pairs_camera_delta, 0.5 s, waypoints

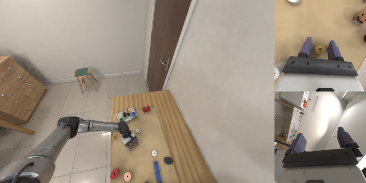R 83 264 -414, -81 56 -19, 15 -13 -98, 94. L -29 412 695, 43 88 20, -79 47 -38, 50. Base. Head 25 51. Camera 832, 0 -63 -78

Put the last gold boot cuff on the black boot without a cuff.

R: position x=+0 y=+0 z=+0 rotation rx=+0.0 ry=+0.3 rz=+0.2 | L: position x=+0 y=+0 z=+0 grip=-24 | base forward=+0 left=+0 turn_left=+0.0
